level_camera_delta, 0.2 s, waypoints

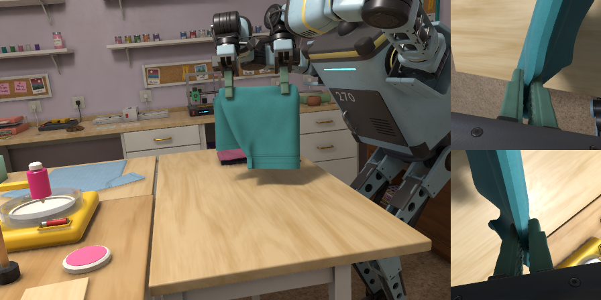R 4 90 1023, -5 91 -41, -11 -42 -90, 8. L 151 91 1001, -5 91 -42, 9 42 90, 7. Base. Camera 1099, -2 23 97, 100 9 0

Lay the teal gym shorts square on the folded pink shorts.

R500500500500500500497 L500500500500500500499 B496465521
